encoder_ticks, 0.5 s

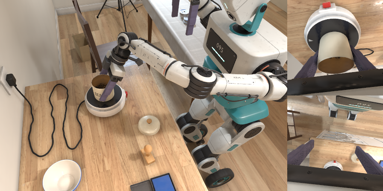R joints 139 23 -80 88 -41 115 -99, 293 -84 1237, 0 0 -100, 0 100 0, 128. L joints 102 -4 -92 55 76 -79 61, 649 -49 998, 50 0 -86, 0 100 0, 84. Torso joints 305. Camera 664 619 1689, -20 -63 -75, -96 30 0
3634,2310,1134,3050,1583,3356,921,128,3212,2001,997,2677,2910,1147,2744,84,305

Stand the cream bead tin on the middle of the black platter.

3634,2310,1134,3050,1583,3356,921,128,3212,2001,997,2677,2910,1147,2744,111,305
